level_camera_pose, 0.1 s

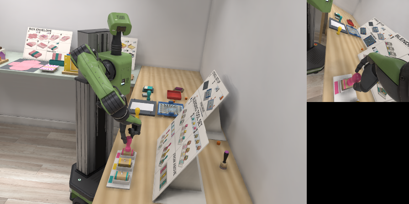R -50 577 958, 0 100 0, 68 0 73, 18, tips 9 24 124, 22 70 125, 7 43 72, -10 41 64. Base. Camera 675, 4 39 92, 100 -10 0
R488644490500600500568500573018t500500500i500500500m500500500r500500500 B500500500

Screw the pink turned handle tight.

R488644490500600500568500573006t488509500i511492500
